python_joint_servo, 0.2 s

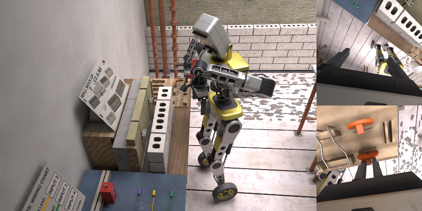R joints 69 114 -136 110 -117 24 -150, 80 -509 61, 5 -2 -100, -33 -94 0, 18. L joints 13 127 19 111 137 -103 28, 278 337 559, 0 0 -100, 0 -100 0, 110. Torso joints 480. Base. Camera 630 1298 1470, -12 -74 -66, -97 22 -8
right.servo_j([1.207, 1.984, -2.374, 1.921, -2.041, 0.418, -2.620])
right.gripper.move(0.018)
left.servo_j([0.226, 2.217, 0.324, 1.932, 2.388, -1.794, 0.495])
left.gripper.move(0.110)
torso.move(0.480)
base.move(0.000, 0.000, 0.000)

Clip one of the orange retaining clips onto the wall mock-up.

right.servo_j([1.176, 1.973, -2.356, 1.928, -2.058, 0.406, -2.589])
right.gripper.move(0.000)
left.servo_j([0.226, 2.218, 0.325, 1.930, 2.389, -1.796, 0.494])
base.move(0.000, 0.000, 0.001)
